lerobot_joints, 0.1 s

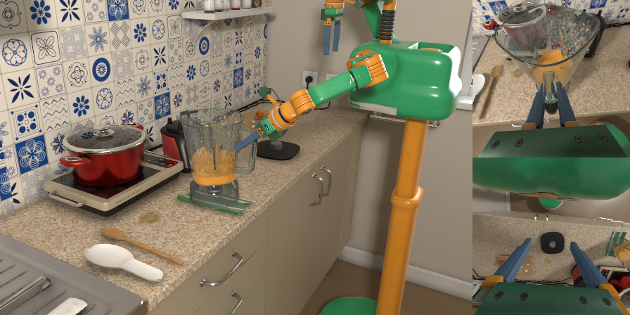R joints 153 3 -97 78 -27 100 -103, 229 24 411, 0 0 -100, 0 100 0, 80. L joints 67 119 -94 79 -20 43 -78, 288 533 205, 76 -2 -65, -2 -100 0, 19. Torso joints 932. Camera -300 1556 640, 47 -80 -37, -86 -51 1
{"right_j1.pos": 153.3, "right_j2.pos": 2.7, "right_j3.pos": -97.1, "right_j4.pos": 77.5, "right_j5.pos": -27.2, "right_j6.pos": 100.1, "right_j7.pos": -103.3, "right_grip.pos": 100, "left_j1.pos": 66.5, "left_j2.pos": 119.3, "left_j3.pos": -93.9, "left_j4.pos": 78.8, "left_j5.pos": -19.9, "left_j6.pos": 42.6, "left_j7.pos": -77.6, "left_grip.pos": 24, "t1.pos": 931.6}

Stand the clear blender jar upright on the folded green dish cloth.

{"right_j1.pos": 153.5, "right_j2.pos": 3.1, "right_j3.pos": -97.0, "right_j4.pos": 78.3, "right_j5.pos": -27.1, "right_j6.pos": 99.9, "right_j7.pos": -103.0, "right_grip.pos": 100, "left_j1.pos": 69.1, "left_j2.pos": 120.1, "left_j3.pos": -96.2, "left_j4.pos": 79.0, "left_j5.pos": -18.4, "left_j6.pos": 42.9, "left_j7.pos": -79.9, "left_grip.pos": 1, "t1.pos": 931.9}
